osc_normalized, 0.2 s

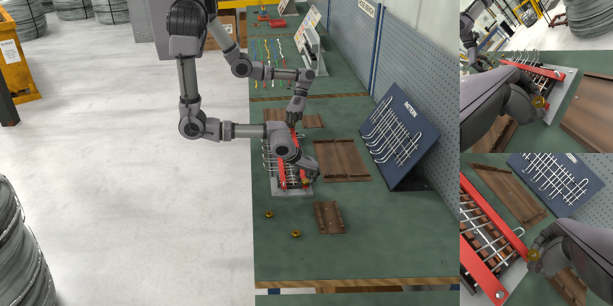R 419 -237 63, -1 1 -100, 95 30 0, 23, tips 15 28 124, 22 67 125, 5 64 125, -12 41 57, -27 39 53. L 427 229 62, 1 0 -100, 53 85 0, 22, tips 16 -28 124, 22 -66 125, 5 -64 125, -12 -41 58, -27 -37 54. Base. Camera 213 -1456 955, -5 85 -52, 100 1 -7

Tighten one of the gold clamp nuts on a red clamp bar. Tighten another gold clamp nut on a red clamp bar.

[-0.004, 0.001, 0.000, 0.003, 0.000, -0.444, 0.84, 0.000, 0.000, 0.000, 0.000, 0.000, 0.000, 0.000, 0.000, 0.000, 0.000, 0.000, 0.000, 0.000, 0.000, 0.000, 0.001, 0.002, -0.002, -0.002, -0.001, -0.445, 0.85, 0.000, 0.000, 0.000, 0.000, 0.000, 0.000, 0.000, 0.000, 0.000, 0.000, -0.004, -0.007, 0.000, -0.003, -0.007, 0.000, 0.000, 0.000]
